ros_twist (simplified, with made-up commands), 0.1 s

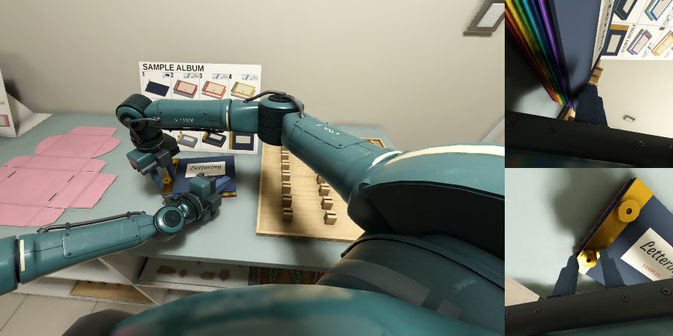R 557 -80 62, 0 0 -100, 32 -95 0, 32. L 463 -218 51, 38 -88 -27, 16 -23 96, 0. Base. Head -36 44. Camera 95 -48 486, 58 -42 -69, -59 -81 0

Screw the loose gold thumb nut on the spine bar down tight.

right_twist: {linear: {x: -0.001, y: 0.000, z: -0.004}, angular: {x: 0.00, y: 0.00, z: 0.00}}
right_gripper: {position: 0.014}
left_twist: {linear: {x: 0.000, y: 0.000, z: 0.000}, angular: {x: 0.00, y: 0.00, z: 0.00}}
left_gripper: {position: 0.000}
cmd_vel: {linear: {x: 0.000, y: 0.000}, angular: {z: 0.00}}
head: {pan: 0.00, tilt: 0.00}
